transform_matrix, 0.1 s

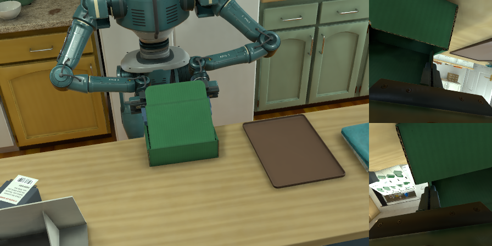R 482 -91 972, 99 -3 -10, 3 100 2, 2. L 490 125 978, 91 0 -40, -1 100 -3, 2. Base. Camera 1834 -155 1938, -80 12 -59, 17 98 -4
right matrix: -0.101 0.030 0.994 0.482 0.028 0.999 -0.027 -0.091 -0.994 0.025 -0.102 0.972; gripper: 0.002
left matrix: -0.404 -0.013 0.915 0.490 -0.031 1.000 0.001 0.125 -0.914 -0.028 -0.404 0.978; gripper: 0.002
base: 0.000 0.000 0.000

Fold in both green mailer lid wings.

right matrix: -0.105 0.028 0.994 0.481 0.030 0.999 -0.025 -0.090 -0.994 0.027 -0.106 0.971; gripper: 0.003
left matrix: -0.404 -0.019 0.915 0.491 -0.033 0.999 0.006 0.125 -0.914 -0.028 -0.404 0.979; gripper: 0.003
